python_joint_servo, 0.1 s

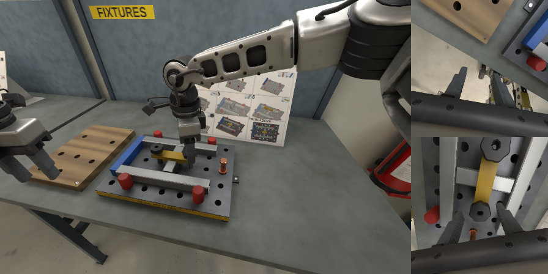R joints 116 7 -117 83 -60 73 148, 455 4 97, 0 0 -100, 99 12 0, 60. L joints 100 73 -85 115 99 -102 -136, 375 322 132, 0 0 -100, 2 -100 0, 46. Torso joints 356. Base. Head -6 37. Camera 127 -9 393, 79 -8 -61, -10 -100 0
right.servo_j([2.026, 0.119, -2.039, 1.442, -1.046, 1.266, 2.578])
right.gripper.move(0.060)
left.servo_j([1.740, 1.267, -1.485, 2.003, 1.723, -1.775, -2.366])
left.gripper.move(0.046)
torso.move(0.356)
base.move(0.000, 0.000, 0.000)
head.move(-0.100, 0.650)

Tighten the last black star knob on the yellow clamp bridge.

right.servo_j([2.088, 0.155, -2.004, 1.448, -1.007, 1.333, 2.558])
left.servo_j([1.740, 1.267, -1.485, 2.004, 1.723, -1.775, -2.365])
